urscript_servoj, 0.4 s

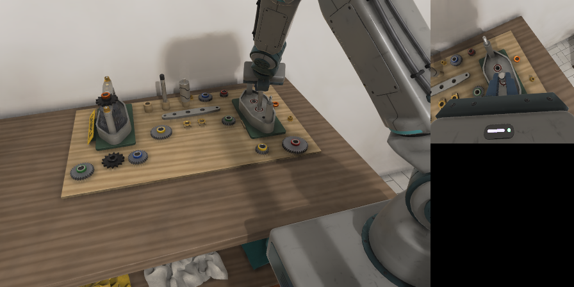R joints -39 39 -35 113 -32 3 -110, 643 44 131, 57 -23 -79, -38 -93 0, 14. Torso joints 555. Base. Camera -132 403 613, 74 -20 -64, -27 -96 -1
servoj([-0.6886, 0.6820, -0.6139, 1.9746, -0.5577, 0.0442, -1.9120])
rq_move(222)
set_torso([0.555])
set_base([0.000, 0.000, 0.0000])

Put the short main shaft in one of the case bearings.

servoj([-0.7023, 0.7118, -0.6305, 1.9757, -0.5522, 0.0211, -1.8995])
rq_move(255)
